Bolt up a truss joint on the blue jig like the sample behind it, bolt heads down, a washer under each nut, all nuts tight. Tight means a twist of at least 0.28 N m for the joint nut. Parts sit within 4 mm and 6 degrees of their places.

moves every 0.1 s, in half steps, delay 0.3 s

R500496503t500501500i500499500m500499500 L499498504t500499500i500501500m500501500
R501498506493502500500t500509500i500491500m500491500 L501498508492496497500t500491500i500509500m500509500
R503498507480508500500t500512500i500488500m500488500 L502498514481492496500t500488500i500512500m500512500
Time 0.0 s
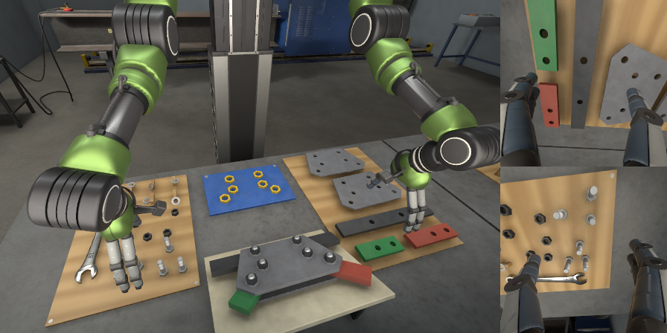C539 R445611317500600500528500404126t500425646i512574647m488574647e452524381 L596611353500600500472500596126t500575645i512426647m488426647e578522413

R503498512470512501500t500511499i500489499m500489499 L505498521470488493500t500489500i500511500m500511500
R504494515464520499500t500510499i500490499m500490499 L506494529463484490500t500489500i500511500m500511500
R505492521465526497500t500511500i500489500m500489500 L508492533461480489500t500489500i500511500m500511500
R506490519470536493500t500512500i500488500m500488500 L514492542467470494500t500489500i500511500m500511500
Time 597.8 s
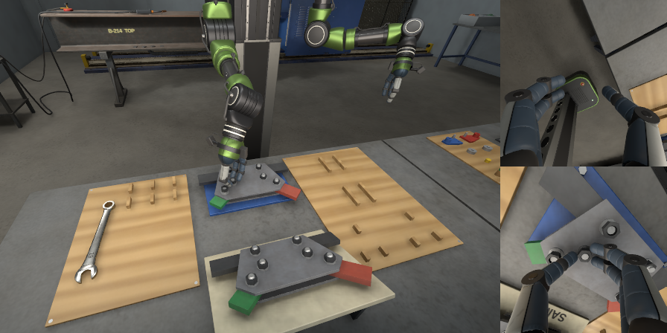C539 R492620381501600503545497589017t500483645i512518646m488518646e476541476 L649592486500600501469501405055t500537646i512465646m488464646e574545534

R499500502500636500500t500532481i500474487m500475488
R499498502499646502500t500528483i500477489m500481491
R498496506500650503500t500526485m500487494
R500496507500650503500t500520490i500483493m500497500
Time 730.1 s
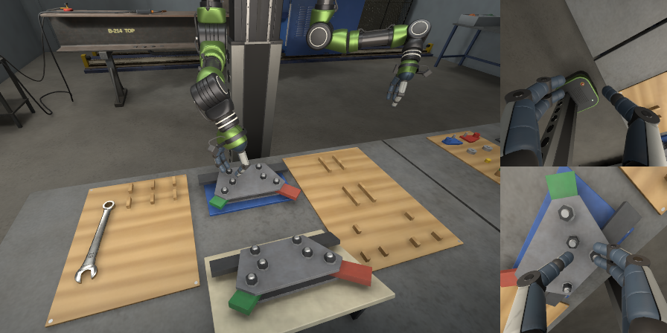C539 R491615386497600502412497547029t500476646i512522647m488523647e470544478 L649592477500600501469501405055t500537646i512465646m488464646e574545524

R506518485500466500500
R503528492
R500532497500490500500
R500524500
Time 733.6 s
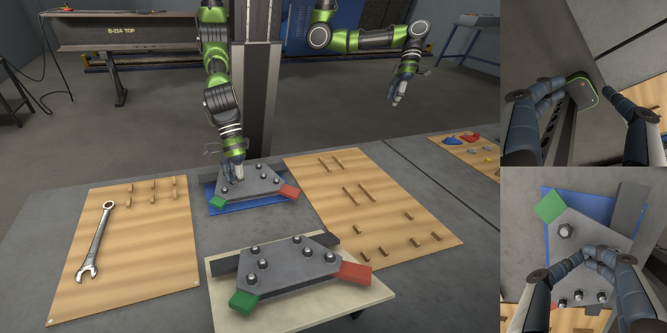C539 R492619381499600501451498587000t500491642i512507644m488508644e471544479 L649592477500600501469501405055t500537646i512465646m488464646e575545524

Rt500502500i500498500m500498500
Rt500503499i500499500m500499500
R498504503501498498500t500497500i500505501m500505501
Rt500491501i500511501m500510501
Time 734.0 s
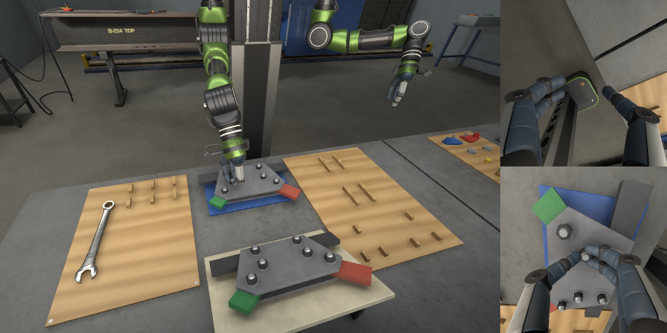C539 R492620381499600502451498587006t500487644i512511645m488511645e471544479 L649592477500600501469501405055t500537646i512465646m488464646e575545524

R498500503t500489501i500513501m500513501
R498494503500498500500t500491501i500512501m500512501
R498488503t500494501i500506500m500506500
R499486502i500502500m500502500
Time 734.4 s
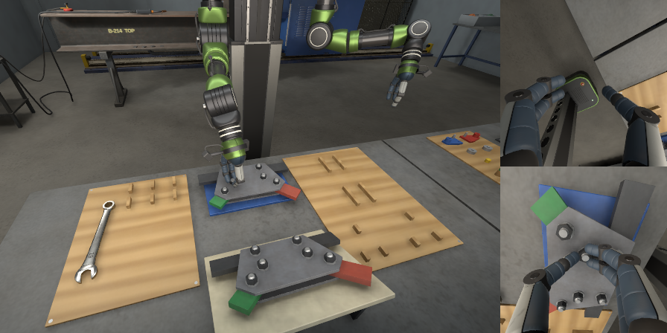C539 R492621381499600502450498587011t500484644i512512645m488512645e471544479 L649592477500600501469501405055t500537646i512465646m488464646e575545524

R500488500t500499500
hold
hold
hold
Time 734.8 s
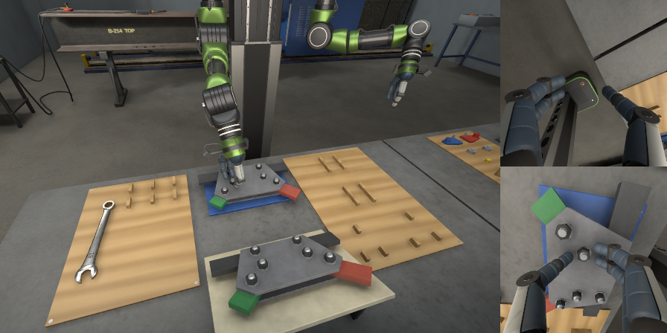C539 R492619382499600502450497586030t500475645i512523646m488523646e471544479 L649592477500600501469501405055t500537646i512465646m488464646e574545524

hold
R499498502
R499498502500498500500
R499498502500490500500t500505498i500496499m500497499
R500498503500474500500t500501500i500499500m500499500
R500500503502442501500t500507498i500495499m500495499
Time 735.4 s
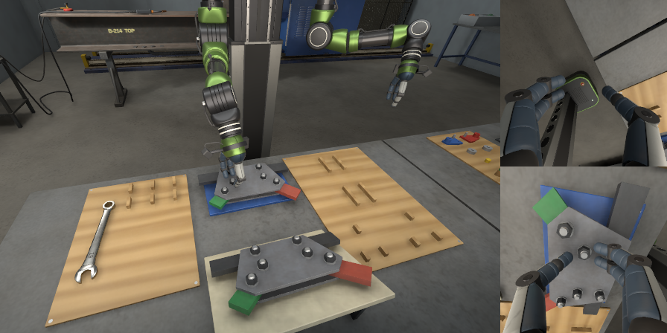C539 R492619382499600502450497586030t500475645i512523646m488523646e471544479 L649592477500600501469501405055t500537646i512465646m488464646e574545524

R500500503502408501500t500514495i500489497m500489497
R499500502500382500500t500498501i500501501m500501501
R499498502500368497500
R500498500500362497500
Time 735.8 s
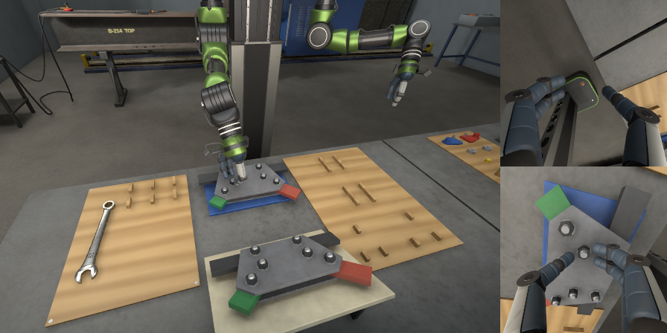C539 R492619382498600503439497579025t500479644i512521646m488521646e471544478 L649592477500600501469501405055t500537646i512465646m488464646e574545524

R502496501500360497500
R502498501500362497500
R500498503501362498500i500501500
R500498503501362498500
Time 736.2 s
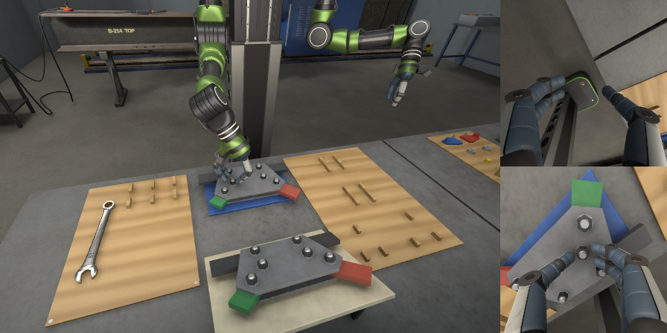C539 R492619382496600501401496515026t500477645i512521647m488521647e471542467 L649592477500600501469501405055t500537646i512465646m488464646e574545524

R500498503503364500500
R500504503503388500500
R500510503503420500500
R499510504503454500500
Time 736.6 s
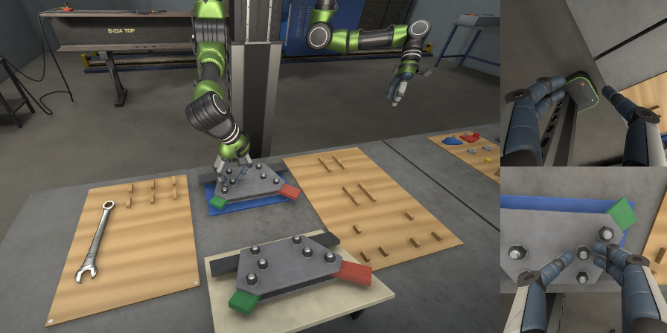C539 R492619382497600497413496451028t500477645i512522647m488522647e472539458 L649592477500600501469501405055t500537646i512465646m488464646e574545524

hold
hold
hold
hold
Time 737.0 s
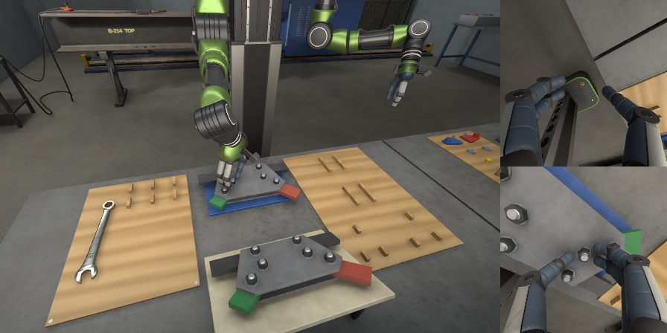C539 R492620382499600497448497415028t500477645i512522647m488522647e474535450 L649592477500600501469501405055t500537646i512465646m488464646e574545524

hold
hold
hold
hold
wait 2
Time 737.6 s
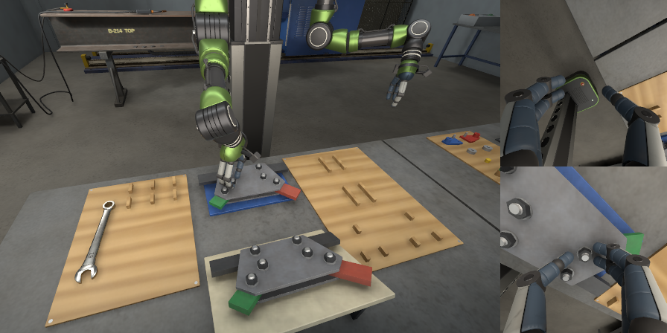C539 R492620383499600498451497413028t500477645i512522647m488522647e474534449 L649592477500600501469501405055t500537646i512465646m488464646e574545524

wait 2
R498502499499498502500t500504500i500494500m500495500
hold
R498502499499504502500t500504500i500494500m500495500
R498504499499516502500t500504501i500495500m500495500
R498504499497554500500t500504501
R498504499497592500500t500504500
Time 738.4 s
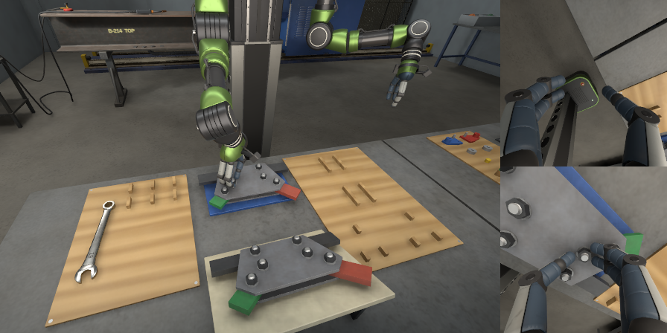C539 R492620382498600498452497413020t500480645i512517647m488517647e474534449 L649592477500600501469501405055t500537646i512465646m488464646e574545524

R498504499498622499500t500508497i500493498m500493498
R500504500498630499500t500516493i500487495m500486495
R501502498500600497500t500518492i500485493m500485494
Rt500514494i500486495m500490496
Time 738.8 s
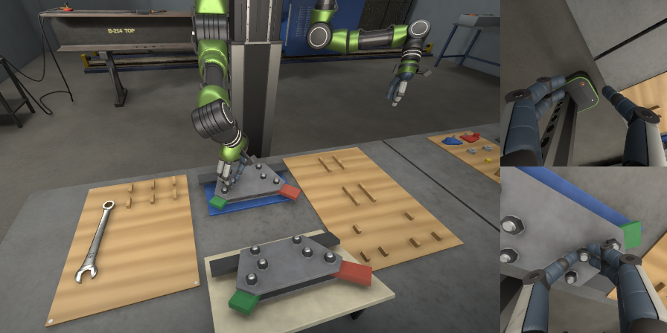C539 R492620382496600498422496437011t500485645i512514647m488513646e472537454 L649592477500600501469501405055t500537646i512465646m488464646e574545524

Rt500508497i500490496m500497498
R498512496500510500500t500503500i500492498m500501501
Rt500495504i500499501m500506503
Rt500492504i500501501m500506503
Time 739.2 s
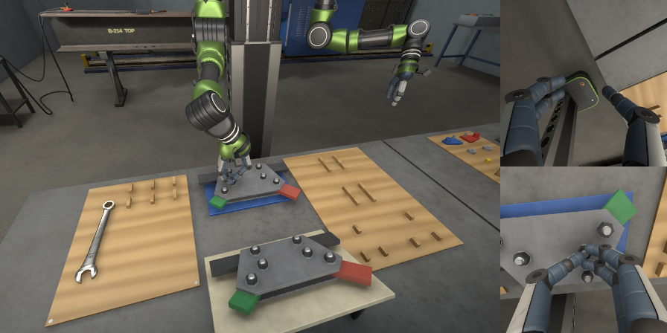C539 R493619382497600499403497475000t500494640i512508644m488503642e471540461 L649592477500600501469501405055t500537646i512465646m488464646e575545524

Rt500492504i500505501m500507503
Rm500507503
Ri500501501m500505504
Rt500501500i500499500m500504503
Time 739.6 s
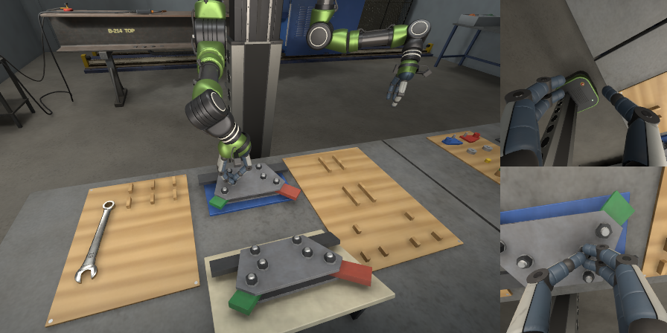C539 R493619382497600499403497476000t500493641i512508645m488505643e471540461 L649592477500600501469501405055t500537646i512465646m488464646e575545524

Rt500505499i500494499m500500502
Ri500497499
Rt500502500i500500499m500501502
Rt500495501i500508501m500507503
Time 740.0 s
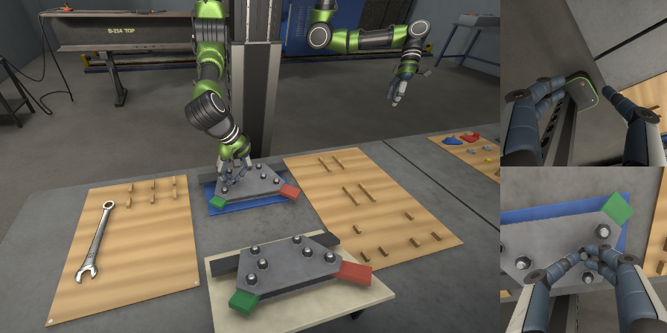C539 R492619381497600499403497476003t500489643i512509645m488508643e471540461 L649592477500600501469501405055t500537646i512465646m488464646e575545524

Rt500487502i500514502m500514503
Rt500486502i500514501m500515503
Rt500489502i500510501m500512502
Rm500506501
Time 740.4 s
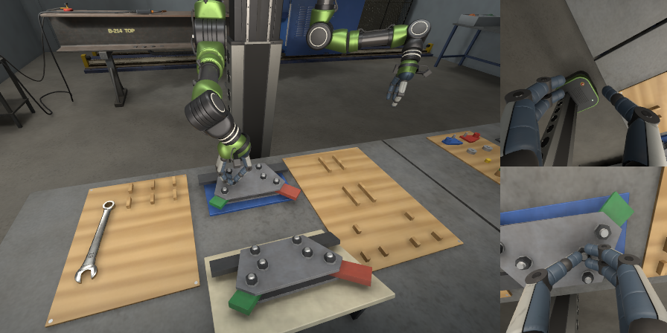C539 R493619381497600499403497476006t500488643i512512645m488510644e471540461 L649592477500600501469501405055t500537646i512465646m488464646e575545524

hold
hold
R498498503
R496490502t500501500
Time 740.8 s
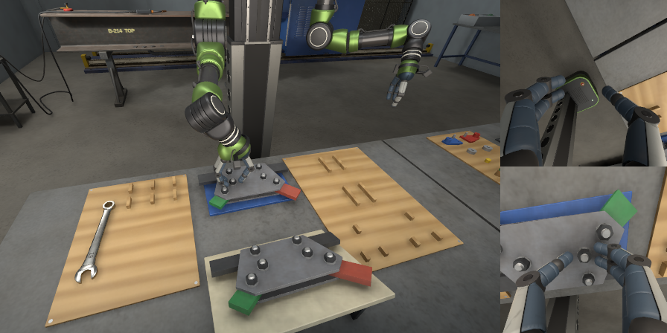C539 R493620382497600499403497476032t500475645i512524647m488524647e471540461 L649592477500600501469501405055t500537646i512465646m488464646e574545524

R496476502t500501500
R496458502
R497442500
R497430500
R497436500
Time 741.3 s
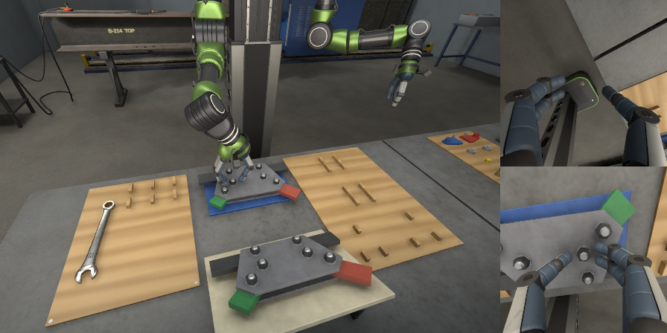C539 R492619382497600499403497476032t500475646i512524647m488524647e471540462 L649592477500600501469501405055t500537646i512465646m488464646e574545524

hold
R499480502
R499492502
hold
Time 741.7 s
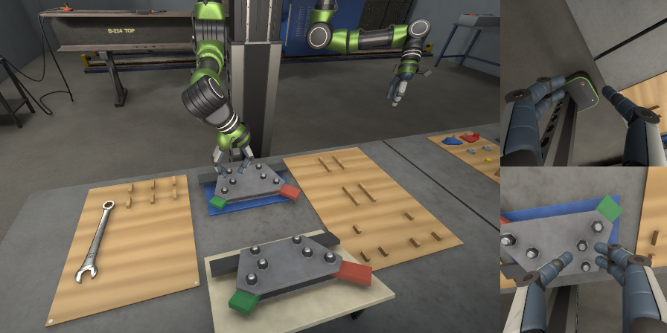C539 R492609382497600499403497476032t500475646i512524647m488524647e471541464 L649592477500600501469501405055t500537646i512465646m488464646e574545524

hold
hold
Lt500502501i500497501m500499501
Lt500512503i500488503m500489503
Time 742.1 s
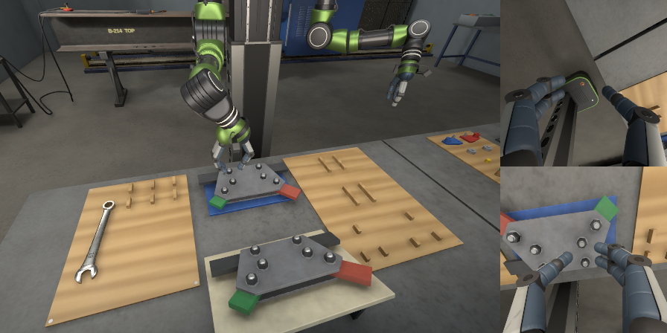C539 R492607382497600499403497476032t500475646i512524647m488524647e471541464 L649592477500600501469501405055t500537646i512465646m488464646e574545524

Lt500525503i500475503m500476503
Lt500531499i500472500m500469499
Lt500526497i500474497m500474497
Li500484497
hold
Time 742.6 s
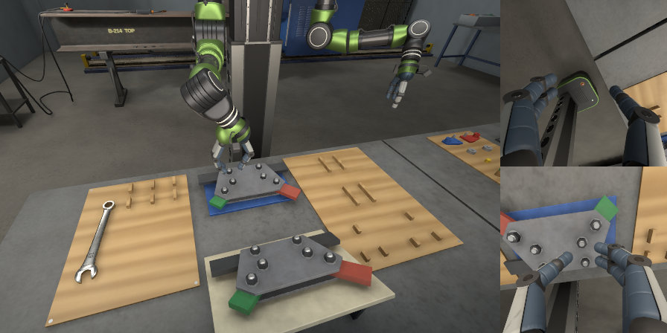C539 R492607382497600499403497476032t500475646i512524647m488524647e471541464 L649592477500600501469501405091t500555649i512447650m488447650e574545524

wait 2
Rt500497501i500503501m500502501
Rt500485504i500514504m500514504
Rt500468504i500532504m500532504
Rt500458500i500539500m500542500
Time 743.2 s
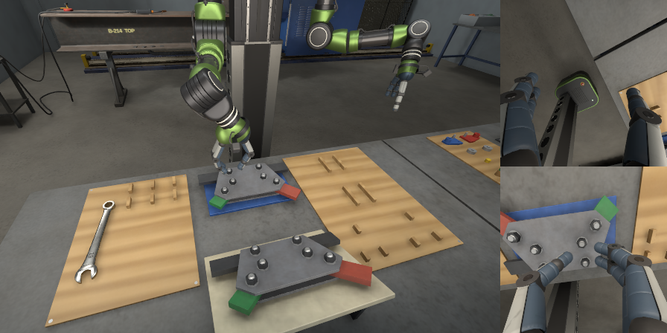C539 R492607382497600499403497476032t500475646i512524647m488524647e471541464 L649592477500600501469501405126t500575646i512427647m488427647e574545524

Rt500465496i500535496m500535496
hold
Ri500510497
hold
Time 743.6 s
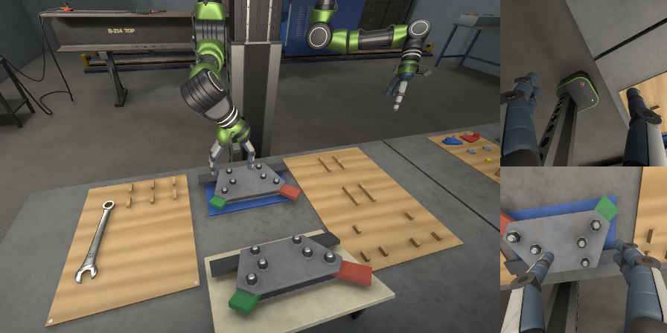C539 R492607382497600499403497476104t500438650i512559651m488560651e471541464 L649592477500600501469501405126t500575646i512427647m488427647e574545524

hold
R499462502t500508500i500492500m500493500 L499464502497500493500t500492500i500508500m500508500
R500424503t500512500i500488500m500489500 L499428502495500487500t500488500i500512500m500512500
R499394504i500489499m500490499 L498398503493500483500t500490499i500511499m500511499
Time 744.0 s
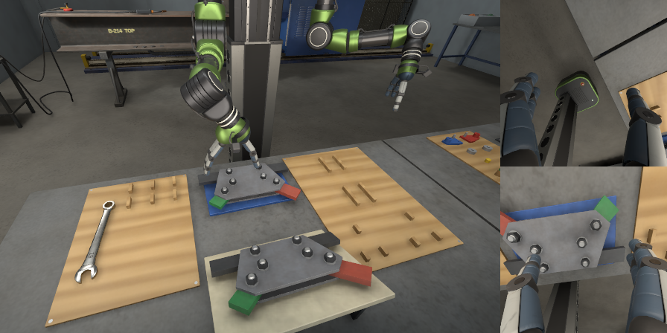C539 R492607382497600499403497476126t500425646i512574647m488573647e471541464 L649592477500600501469501405126t500575646i512427647m488427647e574545524

R500384507t500510499i500490499m500491499 L493390503493504483500t500490499i500510499m500510499
R499382504t500510499i500489499m500490499 L486396495492520480500t500489500i500511500m500511500
R499380502t500511500i500488500m500489500 L478412482494542474500t500488500i500512500m500512500
R496380499497502500500t500511500i500487499m500488500 L473438469498562469500t500488500i500513499m500512499
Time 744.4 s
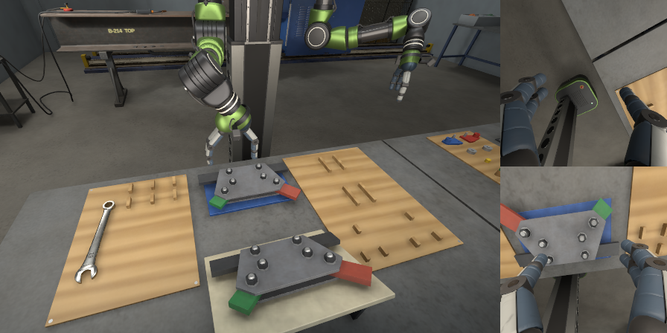C539 R492596382497600499403497476107t500437646i512561647m488562647e470541465 L649582477507600498469500405107t500563646i512439647m488439647e573545525

R486384502491504499500t500512497i500487494m500488497 L470464459500576466500t500489497i500512495m500512495
R450408511486514499500t500511493i500487489m500488492 L469484453502584462500t500489492i500513489m500513489
R413436519482522497500t500513487i500487486m500487486 L468494452502586460500t500487485i500513486m500513486
R384462525477530498500t500512487i500489490m500488487 L465498453503586458500t500490490i500506494m500506494
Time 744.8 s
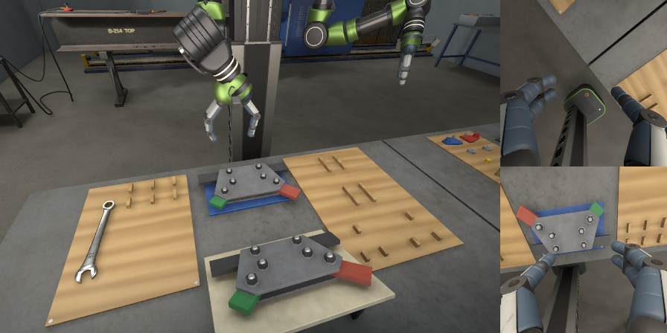C539 R492577382497600498403497477079t500450646i512546646m488548647e471541463 L646569473520598493449504414078t500549646i512454646m488454646e571545526

R378478523474532499500t500511491i500491495m500490492 L461500455504584456500t500489497i500505499m500505499
R408488518478524499500t500509496i500498499m500495497 L461500455505584455500t500498496i500501497m500501497
R447494511t500502498i500497499m500496499 L464500454507584453500t500493497i500505498m500505498
R479498505t500501499i500499499m500499499 L464502457509582450500t500481489i500514494m500514494
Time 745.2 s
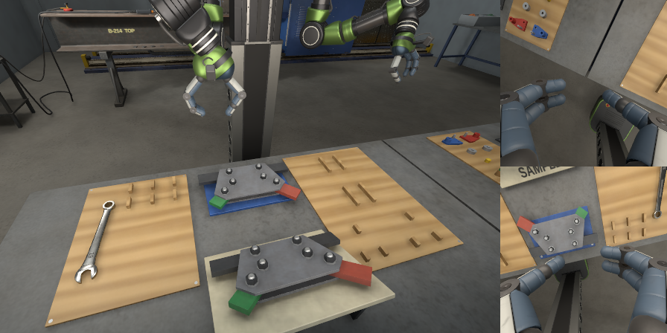C539 R479567384498599488401496489046t500467632i512529631m488531632e468542468 L642567465536592481418521446049t500534633i512468634m488468634e569545527

Rt500505498i500495499m500496499 L464504462509580447500t500497497i500502497m500502497
Rt500503500i500498500m500498500 L462504468508578444500t500508501i500495499m500495499
Rt500506498i500495499m500495499 L459502475508578441500m500492501
Rt500499501i500501501m500500501 L454502482510578441500
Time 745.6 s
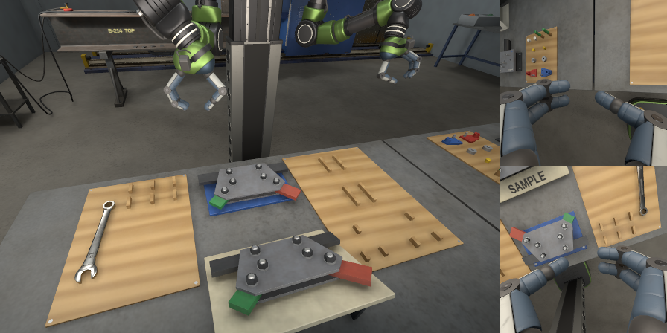C539 R470566385497598481400496497037t500472629i512526630m488526630e466544474 L637567457547582466412546488026t500520627i512477630m488477630e566545531

L453500486512576442500
L451500489518576444500
Ri500501500 L451500489524576446500
L450498494531576451500
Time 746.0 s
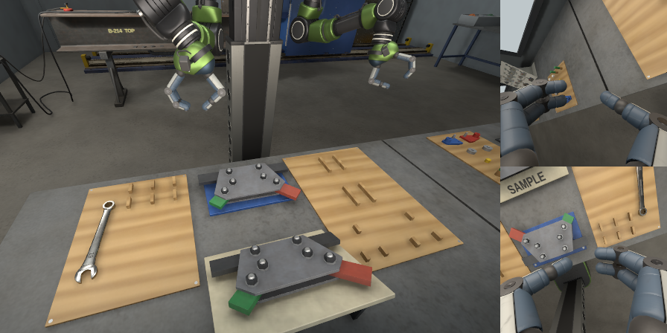C539 R470566385496598481400496497030t500476629i512523630m488524630e466544475 L630568452552568448433570525044t500531630i512470630m488470630e561543540

L451498497537576455500
L452498502544574460500
L452498505548574463500
L451496509549574466500
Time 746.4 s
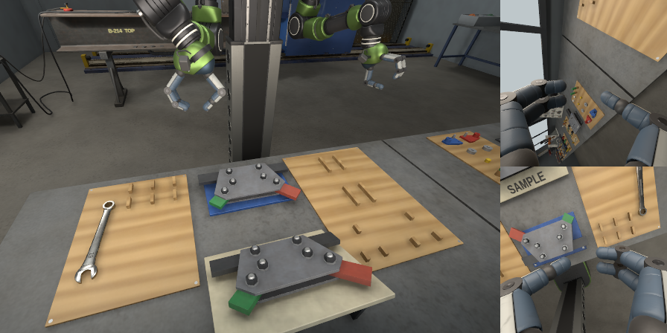C539 R470566385496598481400496497033t500474629i512524631m488524631e466544474 L622567450546561436473579555045t500532630i512470630m488470630e560541548

L451494509551576467500
L453496511548576468500
L453496511547578469500
L452498512544580470500
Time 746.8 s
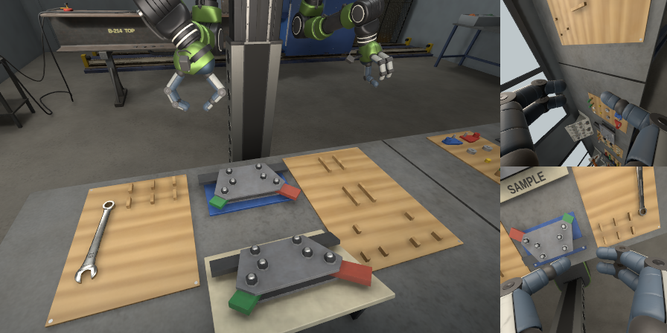C539 R470566385496598481400496497033t500474629i512525631m488524631e466544474 L613567451531571437521560577045t500532630i512470630m488470630e565541551

L451498514543582472500
L451498517540584475500
L452496519539584476500
L450498521538586478500
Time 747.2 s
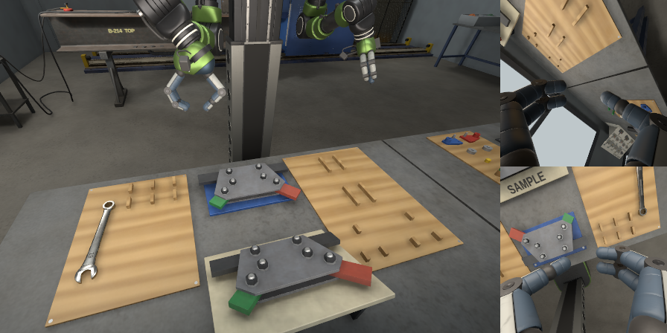C539 R470566385496598481400496497033t500474629i512525631m488524631e466544474 L606567452520581444557537573045t500532630i512470630m488470630e569541551

L452498519538584481500
L461500514550572489500
L471498509558552495500
L483498503548532498500
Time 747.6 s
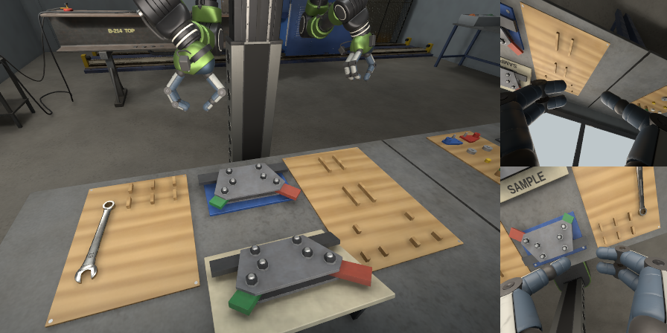C539 R470566385496598481400496497033t500474629i512525631m488524631e466544474 L597567455506591459591512539045t500532630i512470630m488470630e573541553

hold
hold
hold
hold
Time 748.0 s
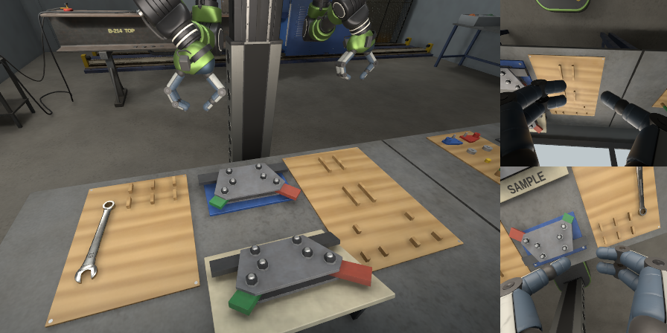C539 R470566385496598481400496497033t500474629i512525631m488524631e466544474 L593567456502598481598502519045t500532630i512470630m488470630e574543545

L499498504
hold
hold
L502502501
